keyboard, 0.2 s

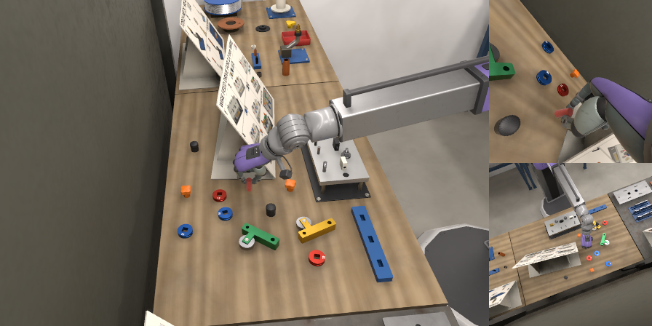R -22 772 792, 1 97 26, -100 0 7, 0, tips 15 35 122, 16 61 122, 7 32 73, -8 29 66, -17 31 58. Base. Camera 834, -3 67 75, 100 5 0

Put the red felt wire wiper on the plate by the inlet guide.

> d14 r22 s7
